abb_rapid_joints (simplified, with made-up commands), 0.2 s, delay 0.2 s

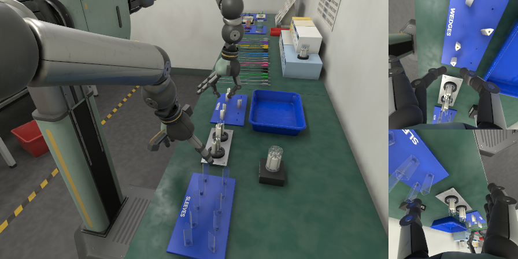R joints 109 52 -125 137 -47 -13 15, 398 -133 104, 17 33 -93, -89 46 0, 126, tips 0 -75 145, 23 74 147, 0 74 147, -23 74 147. L joints 110 40 -120 116 -69 11 -9, 452 201 114, -8 -2 -100, 99 14 -8, 26, tips 0 22 144, 23 -101 131, 0 -21 147, -23 -100 131. Torso joints 729. Base. Camera 560 -671 568, -21 79 -58, 97 24 -3
T_ROB_R: MoveAbsJ [108.5,51.8,-124.9,137.5,-46.6,-13.0,14.8], v10, fine, tool0;
T_ROB_R: g_MoveTo 126.1;
T_ROB_R: Set_thumb [0.0,-75.3,145.1];
T_ROB_R: Set_index [23.0,73.7,146.7];
T_ROB_R: Set_middle [0.0,73.7,146.7];
T_ROB_R: Set_ring [-23.0,73.7,146.7];
T_ROB_L: MoveAbsJ [109.8,40.0,-120.2,115.6,-68.6,11.0,-8.9], v10, fine, tool0;
T_ROB_L: g_MoveTo 25.5;
T_ROB_L: Set_thumb [0.0,22.3,144.5];
T_ROB_L: Set_index [23.0,-101.0,130.7];
T_ROB_L: Set_middle [0.0,-20.9,146.6];
T_ROB_L: Set_ring [-23.0,-100.3,131.3];
Set_torso [729.1];
Set_base [0.0,0.0,0.0];

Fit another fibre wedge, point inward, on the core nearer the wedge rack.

T_ROB_R: MoveAbsJ [108.7,51.8,-124.8,137.5,-46.7,-12.8,15.0], v10, fine, tool0;
T_ROB_R: Set_index [23.0,73.6,146.8];
T_ROB_R: Set_middle [0.0,73.6,146.8];
T_ROB_R: Set_ring [-23.0,73.6,146.8];
T_ROB_L: MoveAbsJ [113.0,52.7,-125.1,114.3,-70.9,10.5,-18.0], v300, fine, tool0;
T_ROB_L: g_MoveTo 25.8;
T_ROB_L: Set_thumb [0.0,22.5,144.4];
T_ROB_L: Set_index [23.0,-103.2,128.5];
T_ROB_L: Set_middle [0.0,-21.0,146.5];
T_ROB_L: Set_ring [-23.0,-102.7,128.9];
Set_torso [728.1];
Set_base [0.0,-0.1,0.0];
